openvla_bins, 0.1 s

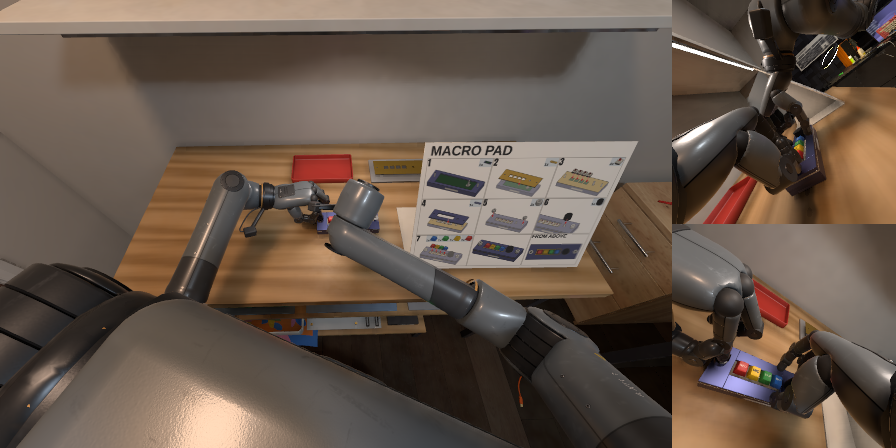R 49 -19 680, 1 56 83, 21 -81 54, 18, tips 17 22 123, 26 71 125, 6 44 75, -13 40 67. L -34 -29 678, 58 37 73, -80 44 42, 0, tips 34 -44 86, 23 -36 119, 6 -44 75, -13 -41 67. Head 22 56. Camera 596, 0 -56 -83

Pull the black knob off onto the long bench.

128 128 128 128 128 128 49 128 128 128 128 128 128 128 128 128 128 128 128 128 128 128 128 128 128 0 128 128 128 128 127 128 128 128 128 128 128 128 128 128
